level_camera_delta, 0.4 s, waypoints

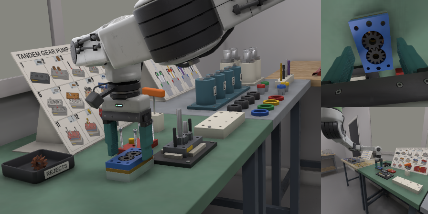R -85 281 855, 0 100 0, -89 0 46, 75. Base. Camera 1169, -1 21 98, 100 6 0

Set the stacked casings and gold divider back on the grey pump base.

R500524499500500500500 B500500500
